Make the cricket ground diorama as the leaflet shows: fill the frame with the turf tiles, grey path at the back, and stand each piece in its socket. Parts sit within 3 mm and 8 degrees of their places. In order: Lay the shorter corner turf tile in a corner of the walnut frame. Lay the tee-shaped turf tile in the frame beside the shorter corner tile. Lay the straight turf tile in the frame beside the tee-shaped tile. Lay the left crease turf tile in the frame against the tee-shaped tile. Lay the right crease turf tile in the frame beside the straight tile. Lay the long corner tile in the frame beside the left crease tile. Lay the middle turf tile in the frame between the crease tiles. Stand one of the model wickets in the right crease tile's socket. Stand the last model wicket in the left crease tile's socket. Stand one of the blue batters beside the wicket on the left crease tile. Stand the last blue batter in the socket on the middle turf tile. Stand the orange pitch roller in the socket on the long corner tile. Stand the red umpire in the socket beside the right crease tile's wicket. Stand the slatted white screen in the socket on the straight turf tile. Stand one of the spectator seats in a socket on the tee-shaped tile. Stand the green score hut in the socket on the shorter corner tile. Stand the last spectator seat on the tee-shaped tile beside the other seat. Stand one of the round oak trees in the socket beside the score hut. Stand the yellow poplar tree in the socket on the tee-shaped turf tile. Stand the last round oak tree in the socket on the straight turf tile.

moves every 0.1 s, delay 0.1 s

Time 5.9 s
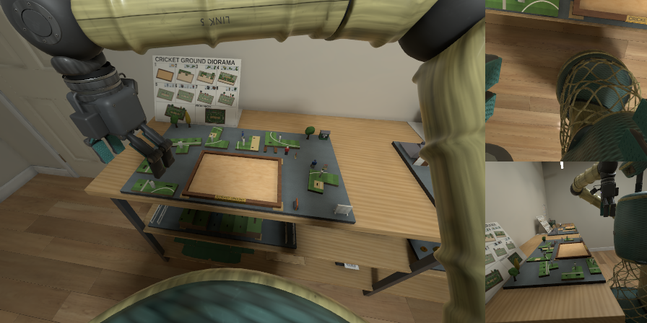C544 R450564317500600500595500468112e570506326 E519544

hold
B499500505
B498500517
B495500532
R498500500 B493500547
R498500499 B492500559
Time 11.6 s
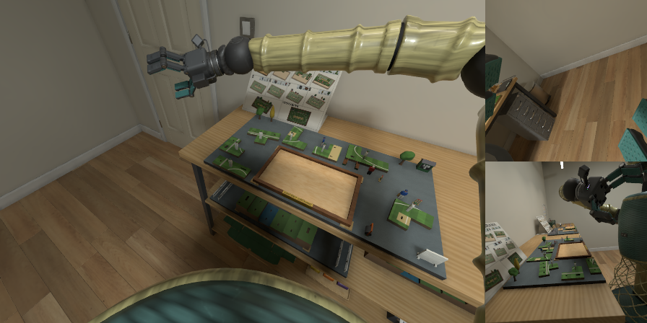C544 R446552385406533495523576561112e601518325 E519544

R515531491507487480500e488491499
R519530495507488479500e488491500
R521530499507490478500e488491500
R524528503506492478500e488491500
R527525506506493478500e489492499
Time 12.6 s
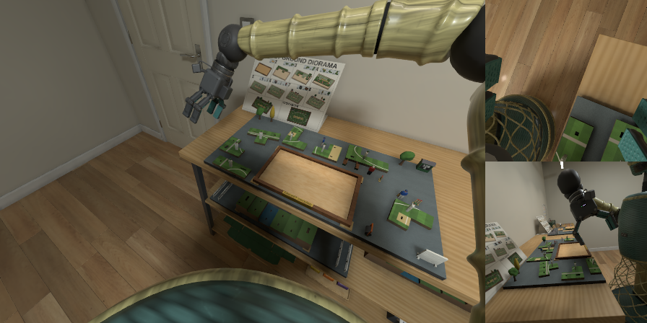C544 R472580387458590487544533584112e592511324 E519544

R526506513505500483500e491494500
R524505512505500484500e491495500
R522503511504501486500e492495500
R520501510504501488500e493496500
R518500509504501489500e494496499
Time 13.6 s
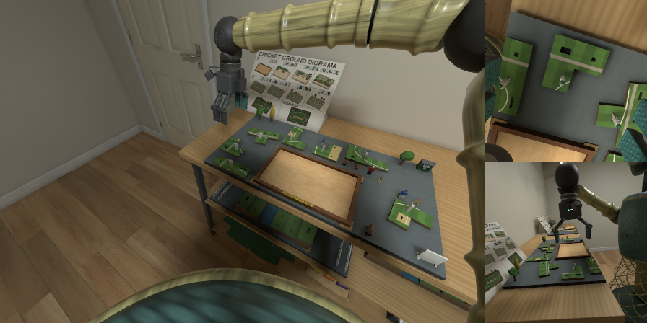C544 R493582397499600500553501585112e587508324 E519544

hold
hold
hold
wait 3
R499500499
hold
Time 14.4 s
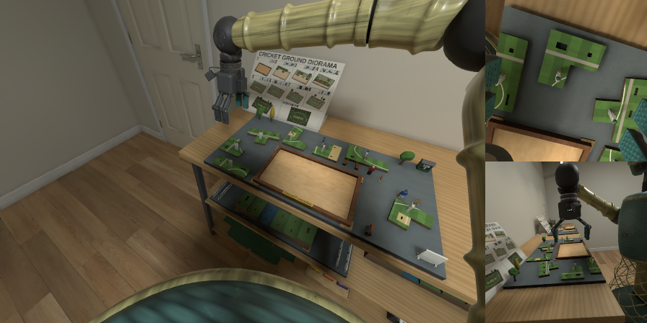C544 R493582398500600500553500585112e587508324 E519544

hold
hold
E488499
E462497
E432495
E413493
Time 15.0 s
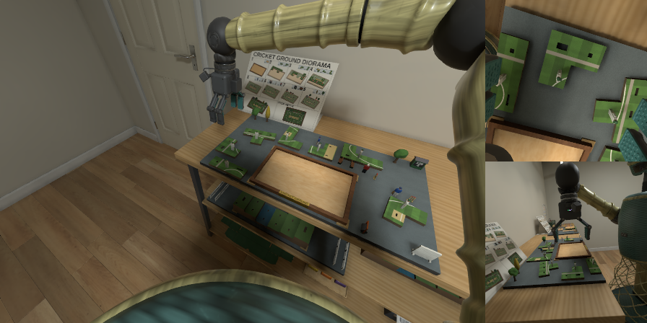C544 R485583397500600500549500587112e582508328 E516544

E414493
E437495
hold
hold
hold
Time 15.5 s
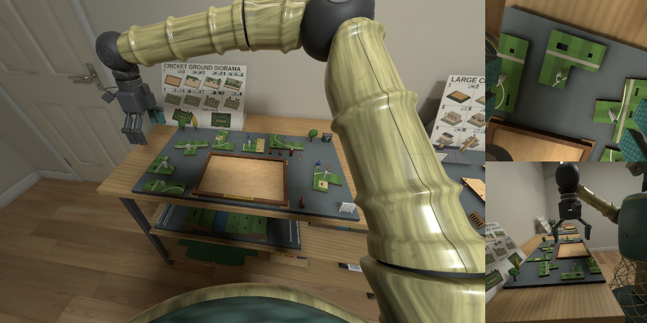C542 R423583378500600500512500599112e539509351 E493542

hold
hold
hold
R500506499500500500460
R500516498500500500460
R500529497500501500460e498511506
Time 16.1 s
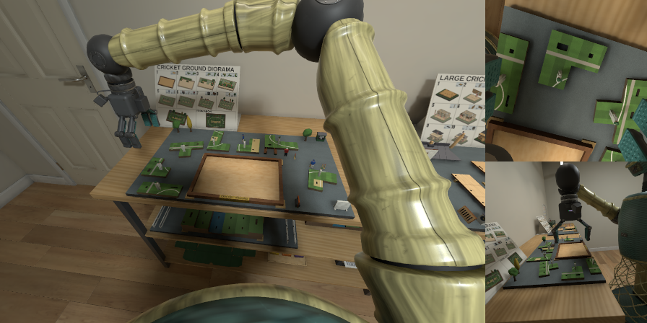C542 R421586377500600500511500599102e538510352 E493542

R500538497500501500460e498515508
R501537498500500500460e497514508
R501529498500500500460e498511506
R501519498500500500469e498507504
R501512498e499505502
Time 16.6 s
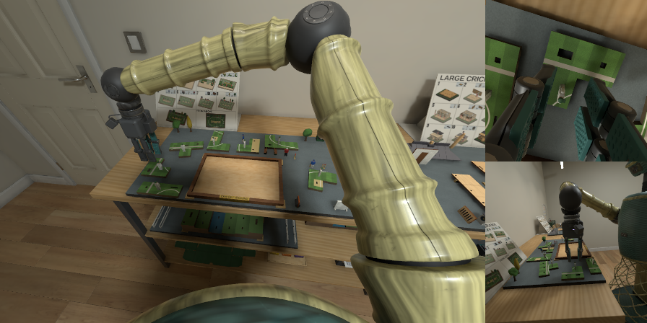C542 R422603375500600500512500599020e537516355 E493542

R500505499e500502501
Re500501500
hold
hold
R500505500
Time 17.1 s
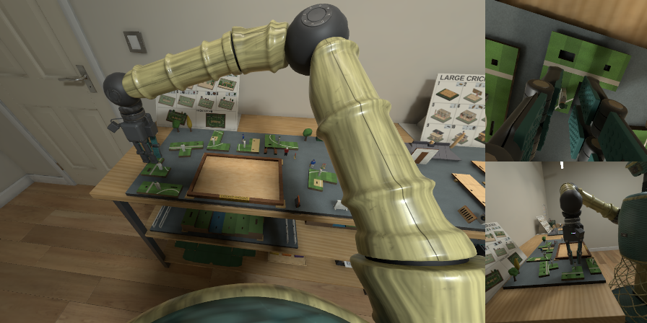C542 R422604375500600500512500599019e537516355 E493542

R501512500
R501516500
R500515501e499508504
R500512501e499507504
R500509501500500500481e499504502
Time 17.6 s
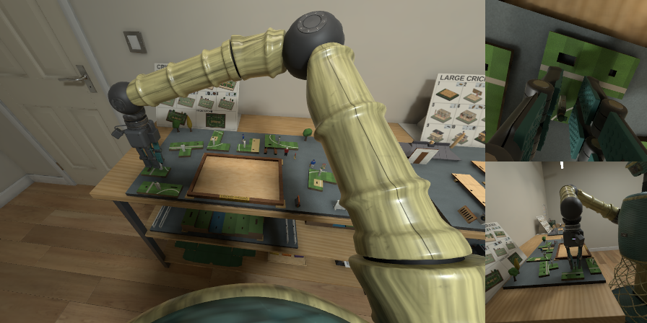C542 R422611375500600500512500599019e536519357 E493542

R500505500e499502501
Re500501500
hold
R500499500
R501494500
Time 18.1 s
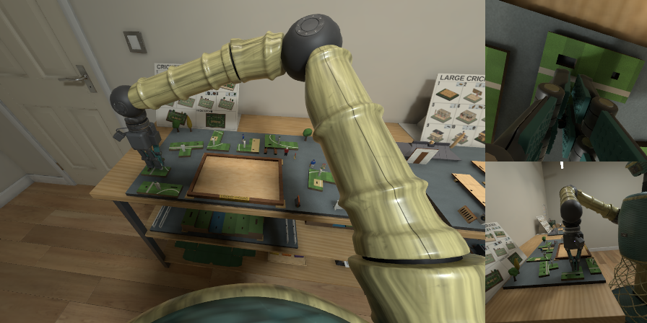C542 R422612375500600500512500599006e536520357 E493542

R502487499500502500500
R507481500501506500500e508489496
R514480502501512500500
R527485503500523500500
R538493503499533500500e530479492
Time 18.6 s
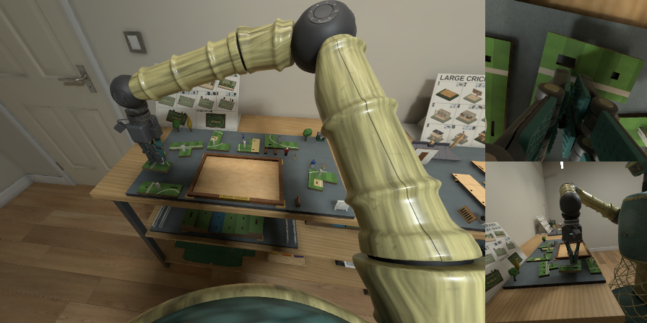C542 R429605376500600501532499595006e542513354 E493542

R545496504499540500500e535478490
R549498504500543500500e535476487
R549497504500544499500e534474484
R547496504500544499500e530474482
R546496505500543499500e528475480
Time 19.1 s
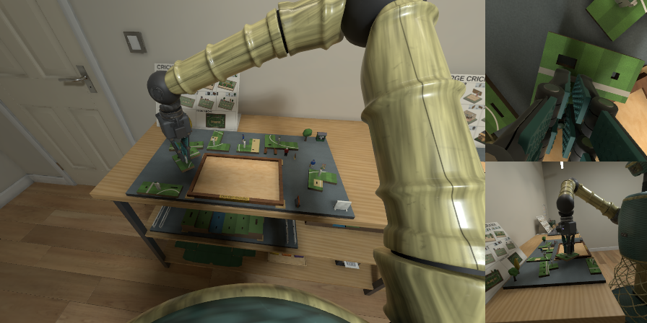C542 R452603378500600500586500551006e557503349 E493542

R543497504499540500500e525477480
R537497504500534500500e521482483
R529500504500526499500
R517507503500515499500
R507512501500507500500
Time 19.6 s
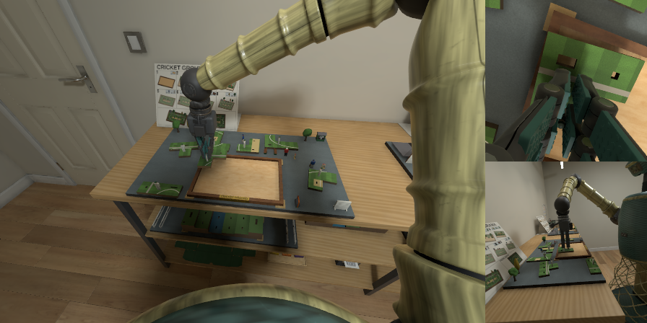C542 R472604380500600500599500490006e571491339 E493542

R502512500
R500508500
R499504500
hold
hold
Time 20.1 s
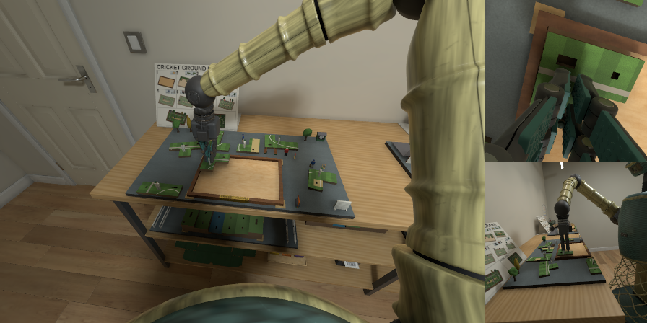C542 R472608380500600500599500488006e570492340 E493542

hold
R500501500
R500503500
R500504500
R500505500
R500505500
R499504501
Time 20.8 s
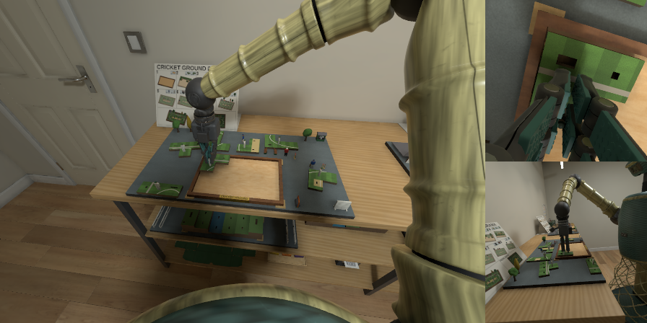C542 R473610380500600500599500488006e569493341 E493542

R499503502
R498503502
R498503502
R499503502e499504503
Re500504503
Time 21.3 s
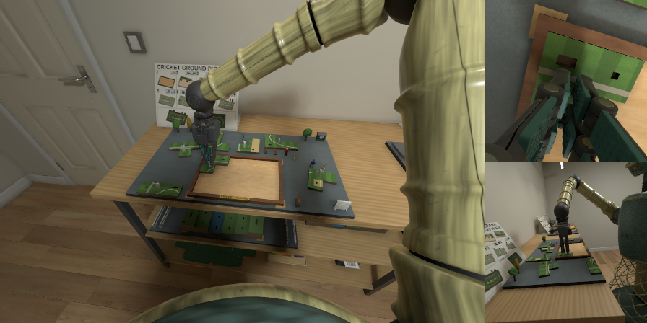C542 R472611381500600500599500488006e568494342 E493542

R500503501
hold
hold
R500500500
hold
hold
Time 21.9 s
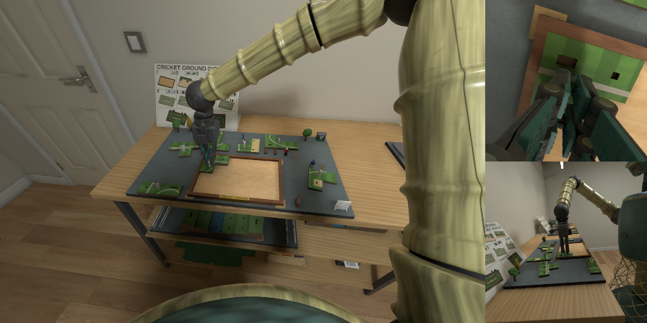C542 R472611381500600500599500488006e568494342 E493542

hold
R499500500500500500515
R499500500500500500510
hold
R500500500
R500498500
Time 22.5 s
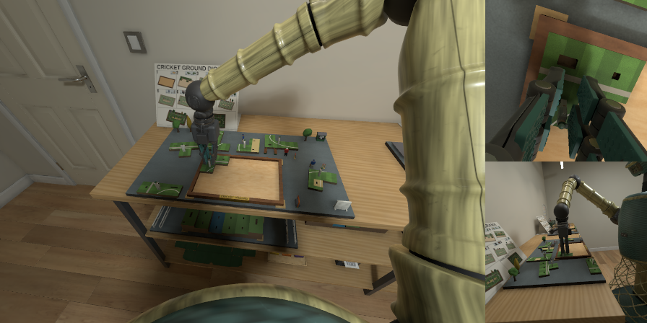C542 R472611381500600500599500488016e568494342 E493542

R500492501
R500484502500499499500
R498475502500497499500e505494495
R494473504500490500503
R486481508500478500500
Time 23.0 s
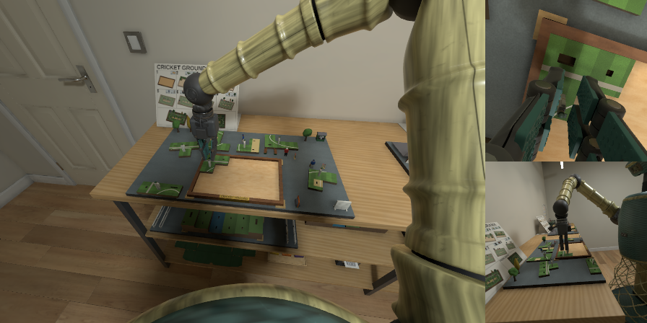C542 R472605382501600500599499490016e569492340 E493542

R478492513500467500500e493519516
R471499516500460500500e488528523
R469501517500456500500e484530523
R469501515500454500500e481529521
R469500515500454500500e480529520
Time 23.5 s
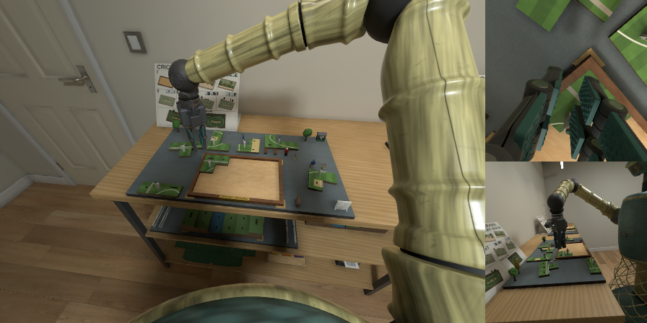C542 R460599389501600500587500549019e565502348 E493542

R468501516500455500500e478528518
R469501517500455500500e477527516
R471500517500457500500e476526514
R475501515500462501500e480523511
R482507511501472501500e485518508
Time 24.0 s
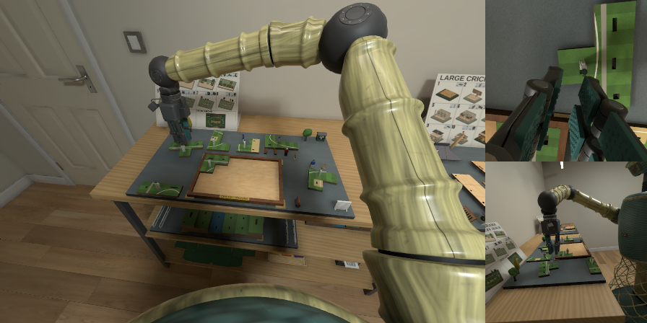C542 R442599399501600499514501599019e551520359 E493542

R489511507501482501500e490513506
R495511503e495508504
R498508500501498500500e499504502
hold
hold
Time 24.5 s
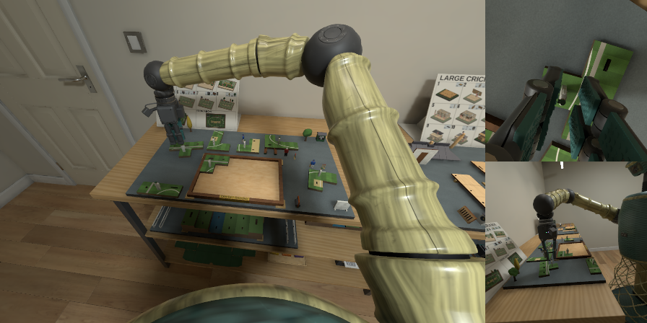C542 R437604401501600500491500600019e548524361 E493542

hold
R500500500
hold
R500500501
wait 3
R500507499
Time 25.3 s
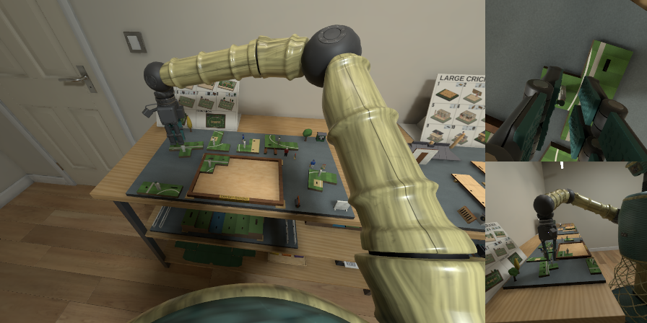C542 R437604402501600501491499600019e548524361 E493542

R499513500
R499516500
R499515500
R500512500
R500508500500500500481
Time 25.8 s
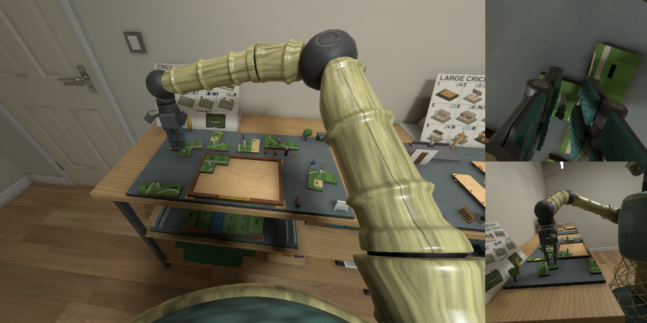C542 R437611402501600501491500600019e547527362 E493542

R500504500
hold
hold
R500499500
R500493500e503501500
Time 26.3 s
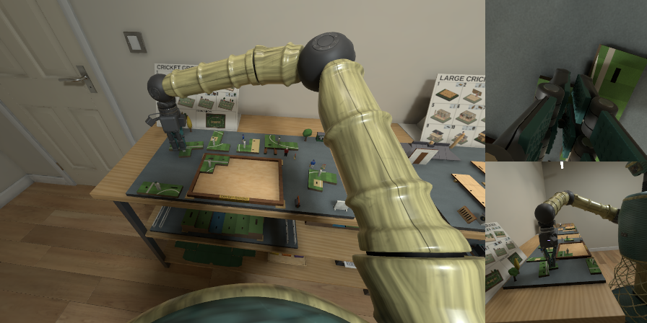C542 R437613402501600500491500600006e547527362 E493542

R501484500
R505472499
R511462496500501500500
R524464489500502500500e527479492
R536473483499503500500e540482492
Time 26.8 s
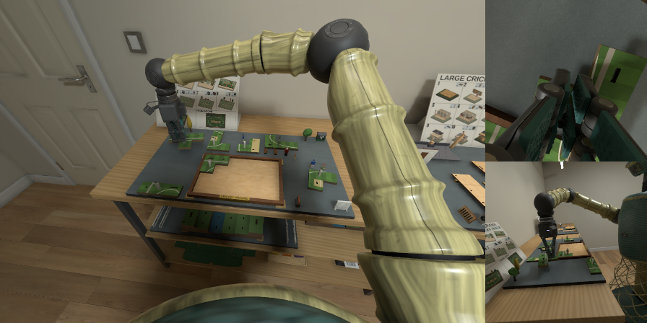C542 R441600401501600501492499600006e550522360 E493542

R548486479499505500500e550484490
R555495476499506500500e556486488
R557500474499505500500e558490486
R557501474499505499500e557492484
R557501474499506499500e555494482
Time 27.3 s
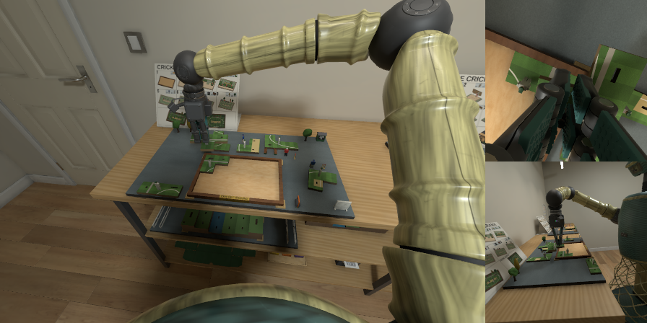C542 R471595387500600501502499600006e583513352 E493542

R556501473499506499500e555495480
R554503474499505499500e552498479
R549506477499504499500e547501480
R537514483499504499500e535506487
R524522490
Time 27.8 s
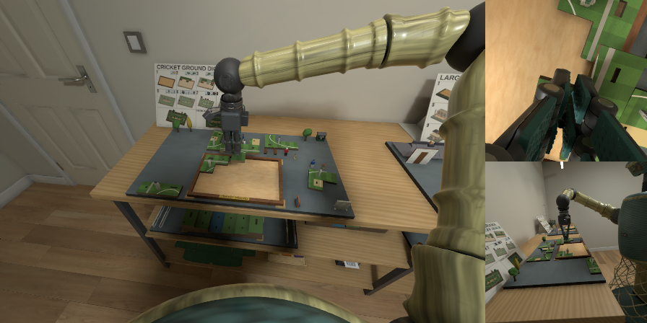C542 R497598375500600500511500599006e609513342 E493542

R512524496500501499500
R504520498
R501514498
R500509499
R500504500
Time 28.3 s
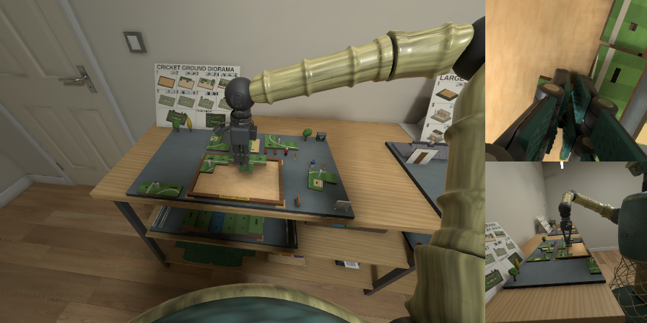C542 R501607374501600500512500599006e611515342 E493542

R500501500
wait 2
R500501500
R500502499
R500504499
R500504499e501505502
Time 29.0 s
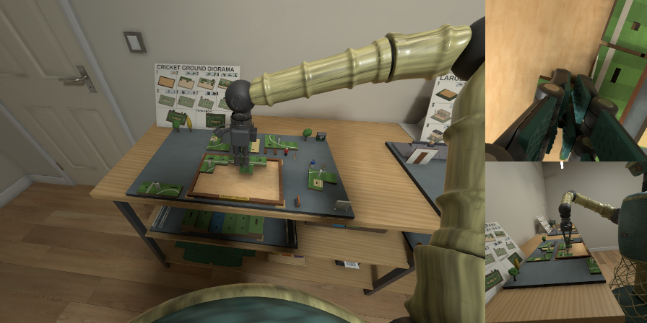C542 R501608373501600500512500599006e611516343 E493542

R499504500
R499504501
R499504501
R499503502
R500503502
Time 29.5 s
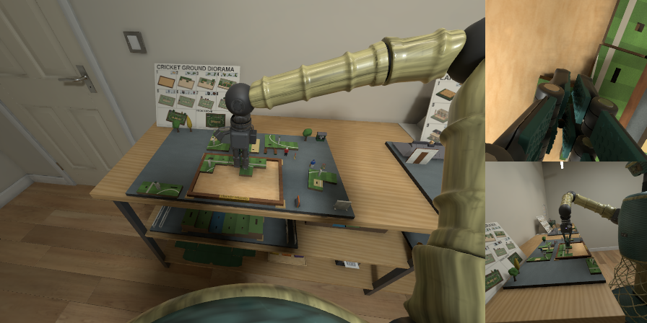C542 R501611374501600500512500599006e611517344 E493542

R499503501
R499502501
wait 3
R500500500
hold
hold
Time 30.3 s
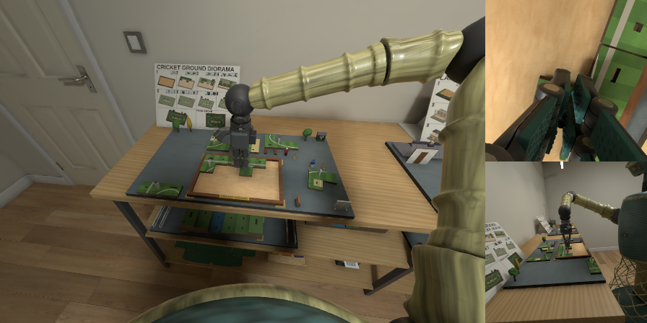C542 R501611374501600500512500599006e611517344 E493542

hold
R499500500500500500514
R499500500500500500510
hold
R500500500
R500498500
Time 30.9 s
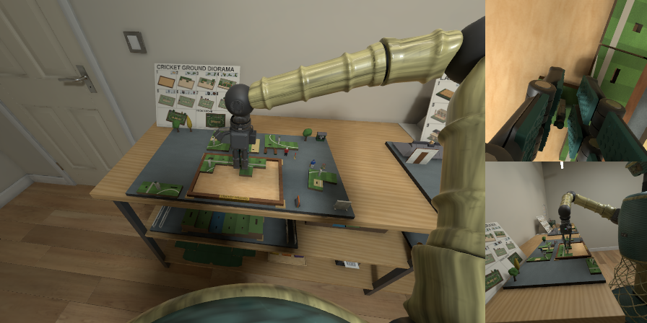C542 R500611374501600500512500599016e611517344 E493542

R500493500
R499485499
R497476499
R490473498500500500503e496489496
R477481494e484491503
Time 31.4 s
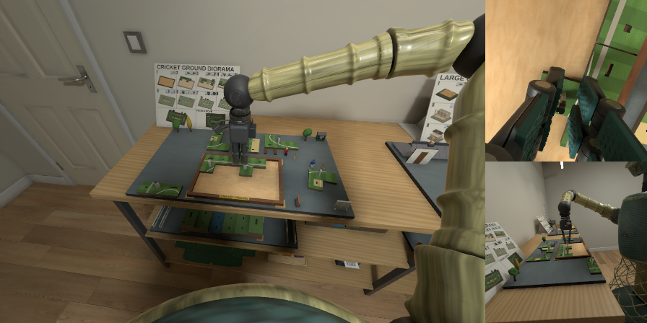C542 R499602374500600500512500599018e610513342 E493542

R465491490e471491509
R454496486e459490512
R446497483e452490513
R442499482e446491513
R440500483e445492511
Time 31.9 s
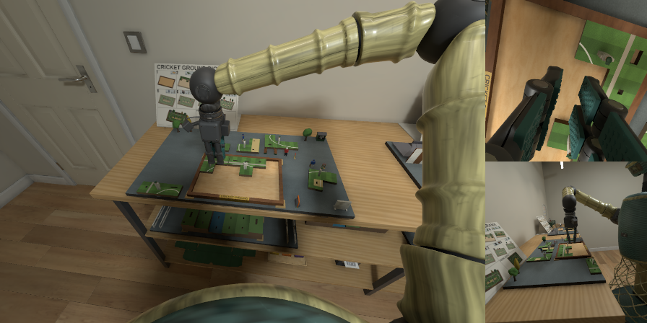C542 R474599366501600500512500599019e587508348 E493542

R441501482e445495509
R443501481500501501500e446497507
R443500480e446497504
R444501481e447498502
R449501483e452500501
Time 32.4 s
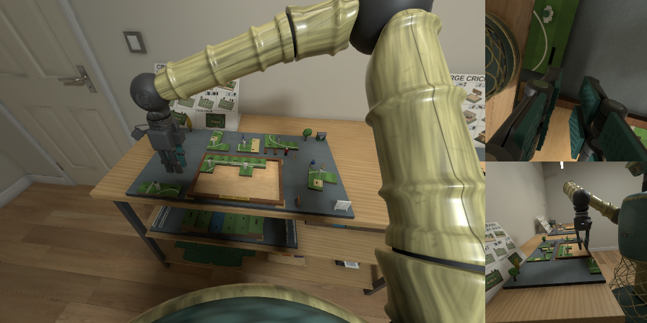C542 R443600356501600500513500599019e557506351 E493542

R459503487e461502500
R471507491e472504500
R482509494e483505501
R492509497
R499507500
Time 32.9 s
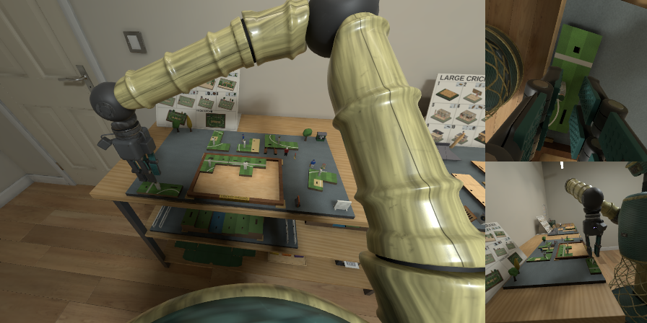C542 R429603352501600500513500599019e542507351 E493542

hold
R500501500
hold
hold
R500506499
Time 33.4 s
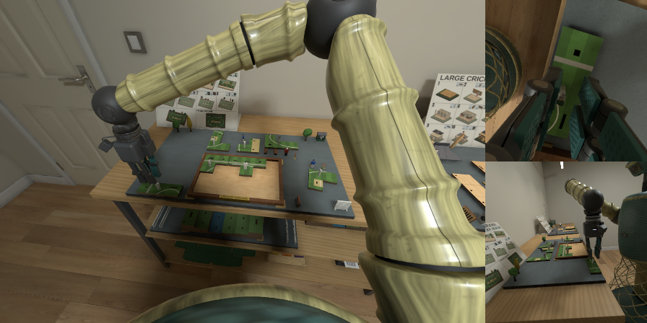C542 R429604352500600500513500599019e542508351 E493542

R499512499500501500500
R498515499
R498515499e496507504
R499513499e497507504
R500509500500500500481e498505503
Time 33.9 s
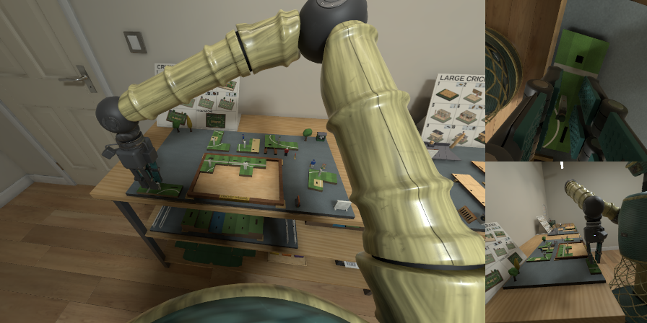C542 R428612351501600500514500599019e540511353 E493542

R500504500
R500501499
hold
R500499500
R500492500
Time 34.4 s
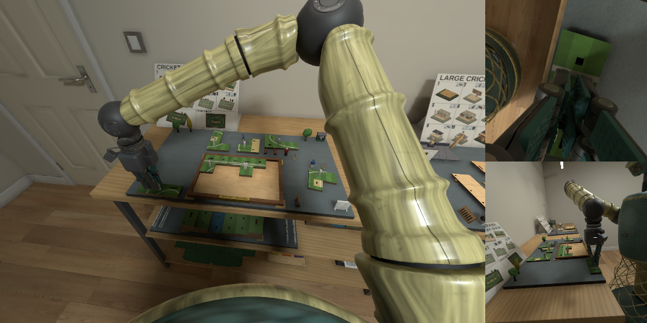C542 R428613351501600500514500599006e540511353 E493542

R501483500
R507471501500503500500e514487494
R515465503500507501500e523483492
R530472506500513501500e534482491
R543483509500519501500e544483490
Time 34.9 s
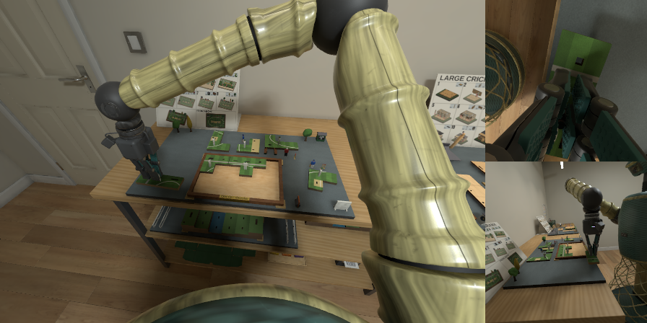C542 R435599353499600500525500597006e550504349 E493542

R555493512499524501500e553485489
R562497513499527501500e559486487
R565497513499528502500e561488484
R565497514499528502500e561490480
R563496514499528501500e558492478
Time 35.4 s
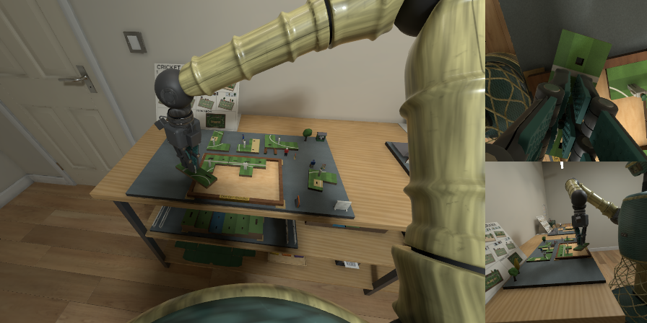C542 R464597359495600500564503577006e575498344 E493542

R562496513499528501500e556494476
R561497513499528501500e554496475
R562499513498528501500e553499474
R562499514498528501500e551502472
R561499514498528501500e549505471
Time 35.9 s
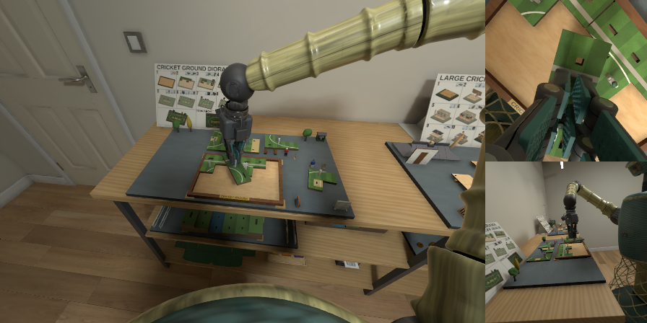C542 R501596366491600501595508529006e612496327 E493542

R559499512498527501500e547507471
R555500512498525501500e542508473
R543509509498519501500
R529519506498512500500
R515522504499507499500
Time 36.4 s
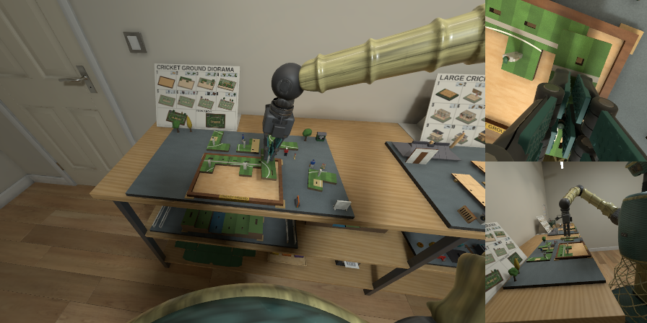C542 R527600371488599501599512490006e632501316 E493542

R505520502
R501515500e499505506
R500510500
R500505500
hold
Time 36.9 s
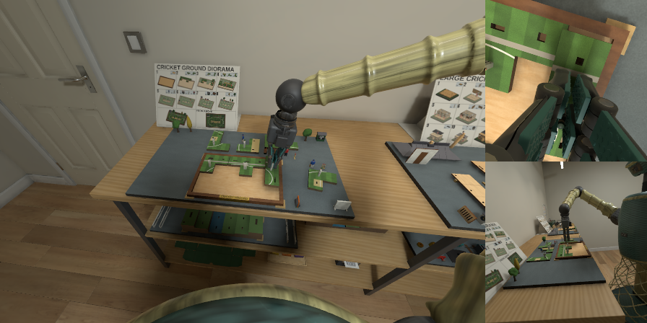C542 R528607372489599501599511488006e632503318 E493542

hold
hold
hold
R501501501
R502503501
R502505501
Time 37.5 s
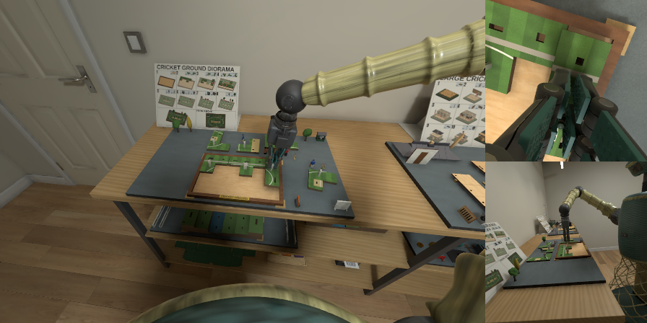C542 R529608372489599501599511488006e632503318 E493542

R501505501
R501504501
R502502501500501499500
R501502500500501496500
R499503500499500493500
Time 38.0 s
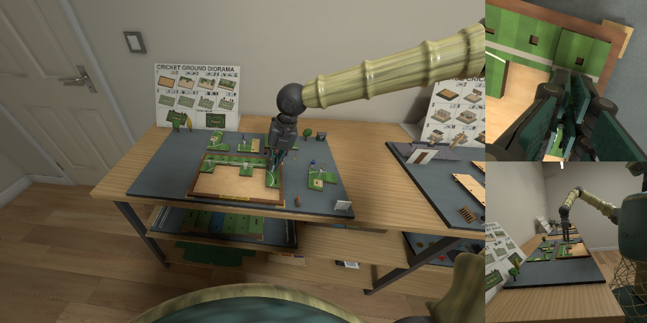C542 R530610373491600501599509487006e631503319 E493542

R498503501499500492500
R499504501499500494500
R500504501500500497500
R501503501500500498500
R501503501
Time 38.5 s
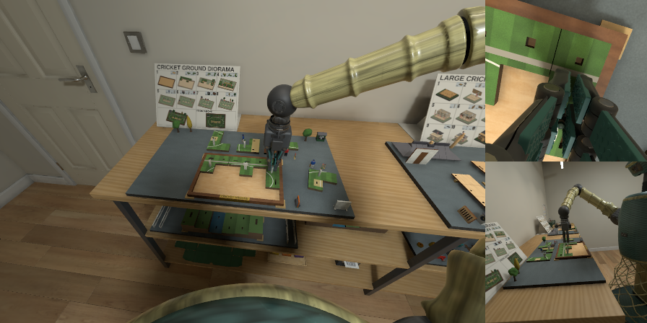C542 R529611373499600500599501487006e624499322 E493542

hold
hold
R500500500500500500500
hold
hold
hold
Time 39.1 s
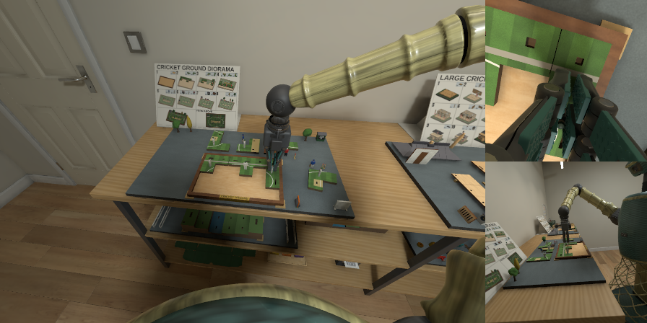C542 R529611373500600499599500487006e623499322 E493542

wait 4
R500500500500500500514
R500500500500500500510
hold
hold
R499498500
